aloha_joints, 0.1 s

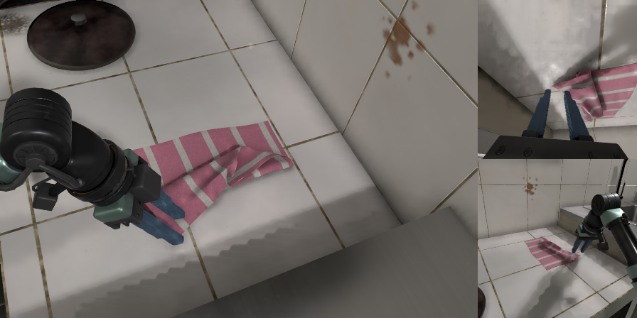R joints 29 21 -19 109 2 -101 13, 543 -126 28, 45 -15 -88, 36 93 2, 26. Torso joints 526. Camera 487 -367 559, 28 49 -83, 92 -39 9
[0.512, 0.368, -0.333, 1.906, 0.043, -1.761, 0.223, 0.33, 0.526]

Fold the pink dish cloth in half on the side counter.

[0.511, 0.379, -0.340, 1.892, 0.041, -1.769, 0.202, 0.33, 0.526]
